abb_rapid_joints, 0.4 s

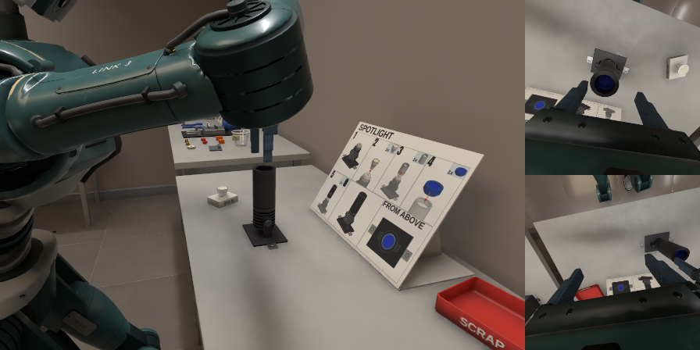R joints 102 36 -70 106 -72 112 -105, 394 -136 331, 0 0 -100, 0 100 0, 110. L joints 93 27 -82 91 -87 99 -115, 479 93 218, 0 0 -100, 0 100 0, 84. Torso joints 383. Base. Camera 209 -683 419, 32 90 -30, 94 -33 0
T_ROB_R: MoveAbsJ [102.0,36.2,-70.3,105.9,-72.1,112.4,-104.9], vmax, fine, tool0;
T_ROB_R: g_MoveTo 110.0;
T_ROB_L: MoveAbsJ [93.2,26.9,-82.2,91.2,-86.8,99.2,-115.2], vmax, fine, tool0;
T_ROB_L: g_MoveTo 84.0;
Set_torso [383.2];
Set_base [0.0,0.0,0.0];

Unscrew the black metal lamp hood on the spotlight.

T_ROB_L: MoveAbsJ [93.1,24.6,-82.4,89.7,-87.1,99.0,-114.8], vmax, fine, tool0;
